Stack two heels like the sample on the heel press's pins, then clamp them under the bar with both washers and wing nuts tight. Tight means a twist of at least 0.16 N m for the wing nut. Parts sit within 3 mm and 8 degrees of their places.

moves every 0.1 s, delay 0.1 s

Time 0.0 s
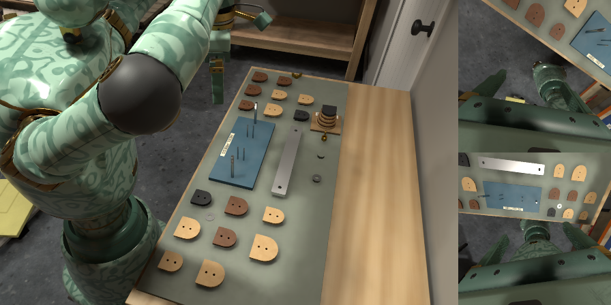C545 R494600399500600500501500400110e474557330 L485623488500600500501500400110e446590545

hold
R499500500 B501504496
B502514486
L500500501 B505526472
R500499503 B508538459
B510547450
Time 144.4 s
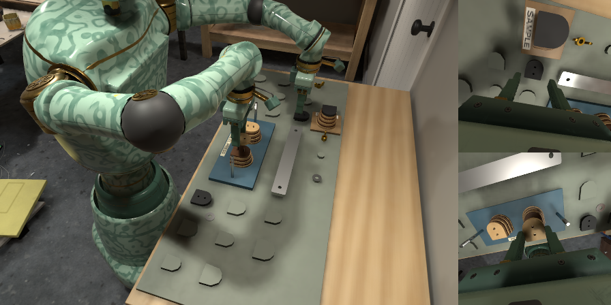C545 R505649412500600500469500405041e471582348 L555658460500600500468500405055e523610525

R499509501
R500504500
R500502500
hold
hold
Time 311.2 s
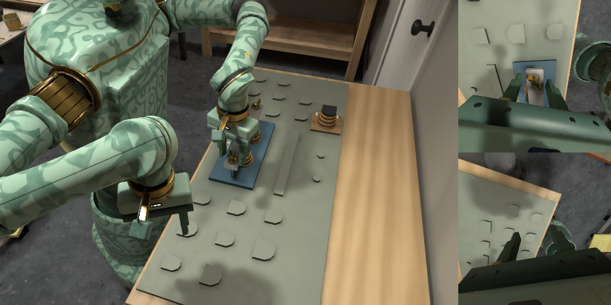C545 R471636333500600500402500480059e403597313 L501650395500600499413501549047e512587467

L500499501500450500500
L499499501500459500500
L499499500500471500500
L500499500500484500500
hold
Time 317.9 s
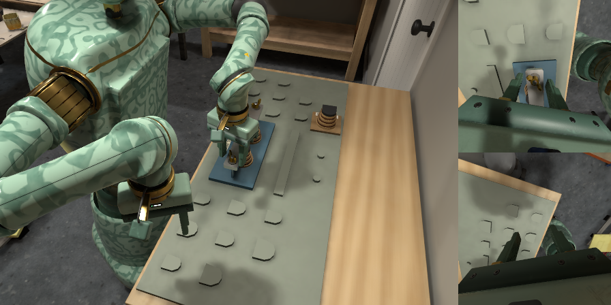C545 R471636333500600500402500480059e403597313 L501650395500600499413501549047e512587467

L500499500500450500500
L499499500500459501500
L499499500500471501500
L500499500500484500500
hold
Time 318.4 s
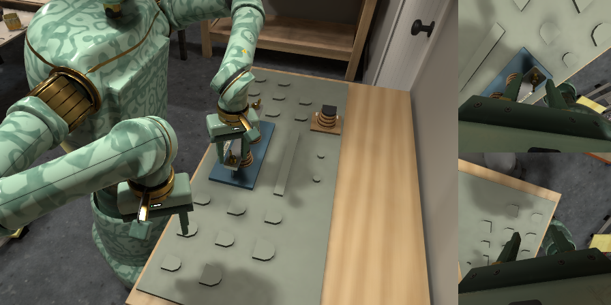C545 R471636333500600500402500480059e403597313 L501650394500600500404500472047e508579466

hold
L500500501500501500461
hold
hold
hold
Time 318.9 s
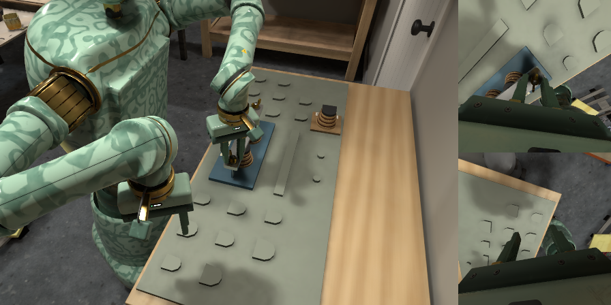C545 R471636333500600500402500480059e403597313 L501650394500600500406500467015e508578466

hold
hold
L500499500500505500500
L500500501500510500500
L500500500500516500500
L500500500500521500500
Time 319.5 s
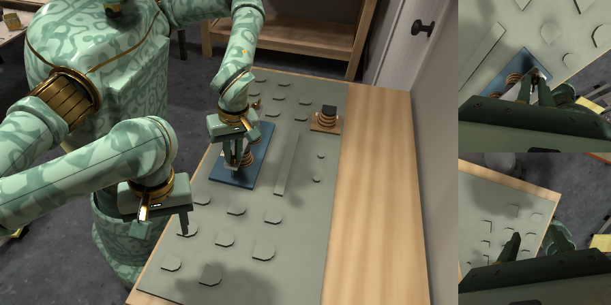C545 R471636333500600500402500480059e403597313 L501650394500600500403500477015e509579466

L499500500499523500500
L499500500499523500500e503506500
L500500500500523500500
L500500500500524499500
L500500500500524500500
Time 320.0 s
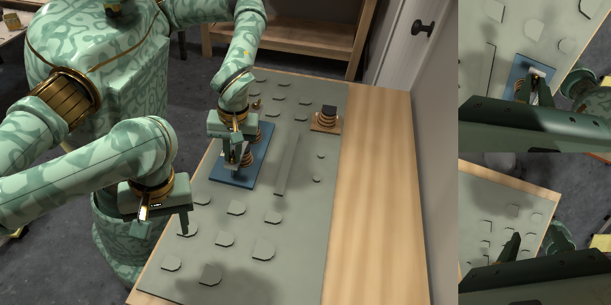C545 R471636333500600500402500480059e403597313 L501650395500600500402500519015e510583466

L499500500500523500500
L499500500500523500500
L499500500500523500500
L499500500499523500500
L499500500499523500500
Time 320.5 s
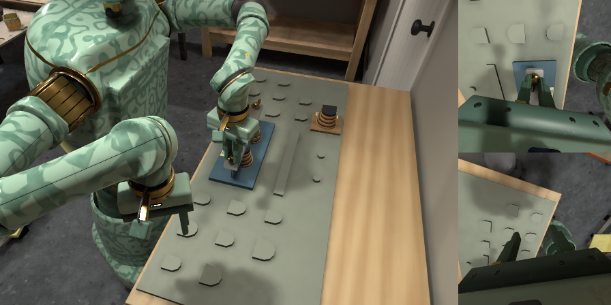C545 R471636333500600500402500480059e403597313 L501650395500600500419500559015e512588466

L499500500500523500500
L500499500500524500500
L500499500500523500500
L500499501500523499500
L500499501500523499500
